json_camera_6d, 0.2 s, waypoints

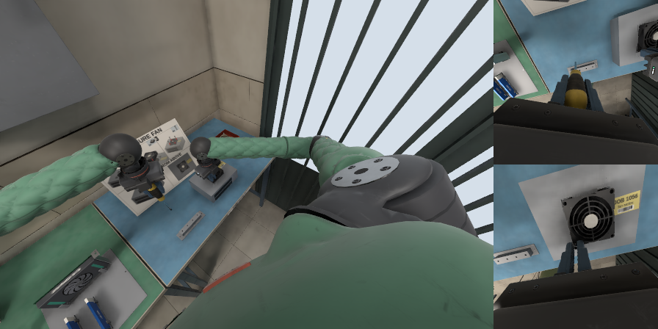R -166 63 795, 3 60 80, 58 -66 48, 8. L -321 96 584, 0 63 77, 91 -33 27, 29. Base. Head -38 50. Camera 773, 0 -64 -77
{"right": {"position": [-0.166, 0.063, 0.795], "rotation": [-0.815, -0.451, 0.364, 0.579, -0.662, 0.476], "gripper": 0.008}, "left": {"position": [-0.321, 0.096, 0.584], "rotation": [-0.425, -0.699, 0.575, 0.905, -0.329, 0.268], "gripper": 0.029}, "base": [0.000, 0.000, 0.000], "head": [-0.664, 0.872]}

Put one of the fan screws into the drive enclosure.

{"right": {"position": [-0.167, 0.066, 0.799], "rotation": [-0.815, -0.452, 0.364, 0.579, -0.662, 0.476], "gripper": 0.005}, "left": {"position": [-0.321, 0.096, 0.584], "rotation": [-0.425, -0.699, 0.575, 0.905, -0.329, 0.268], "gripper": 0.000}, "base": [0.000, 0.000, 0.000], "head": [-0.664, 0.872]}
